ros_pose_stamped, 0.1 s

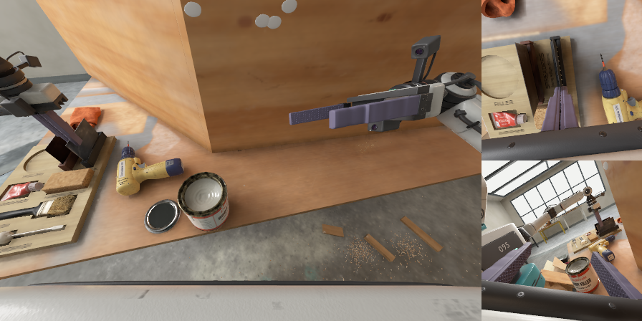R 378 -126 1193, -21 98 -5, 79 14 -59, 118. L 504 516 1014, 0 0 -100, 20 -98 0, 0. Base. Head 0 51. Camera 146 0 1366, 62 0 -78, 0 -100 0
right_pose: {position: {x: 0.3775, y: -0.1255, z: 1.1929}, orientation: {x: -0.608, y: -0.393, z: -0.246, w: 0.644}}
right_gripper: {position: 0.1182}
left_pose: {position: {x: 0.5037, y: 0.5161, z: 1.0138}, orientation: {x: 0.995, y: 0.103, z: 0.002, w: 0.002}}
left_gripper: {position: 0.0002}
base: {forward: 0.0000, left: 0.0000, turn_left: 0.000}
head: {pan: 0.000, tilt: 0.898}

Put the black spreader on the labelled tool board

right_pose: {position: {x: 0.3776, y: -0.1254, z: 1.1929}, orientation: {x: -0.608, y: -0.393, z: -0.246, w: 0.644}}
left_pose: {position: {x: 0.5037, y: 0.5163, z: 1.0136}, orientation: {x: 0.995, y: 0.103, z: -0.002, w: 0.002}}
left_gripper: {position: 0.0222}
